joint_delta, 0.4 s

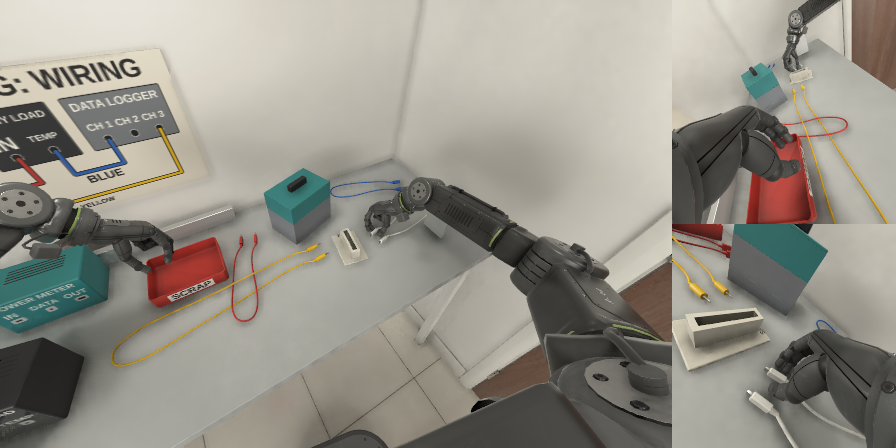R joints 45 49 -50 71 86 -52 -22, 590 -296 14, -9 17 -98, 87 49 0, 21, tips 13 22 105, 20 56 105, 5 56 105, -9 34 56, -18 33 50. L joints 70 54 -69 84 111 -71 -35, 531 218 154, -23 -11 -97, -45 89 1, 24, tips 13 -21 104, 20 -58 105, 5 -58 105, -8 -34 55, -18 -33 50. Torso joints 731. Base. Head -18 46. Camera 131 -25 582, 66 -22 -72, -31 -95 0

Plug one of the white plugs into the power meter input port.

R502495502489508494483493t500506500i500494500m500496501r500500499l500500500 L500500500500500500500499t500500500i500500500m500500500r500500500l500500499 B500500500 E501500
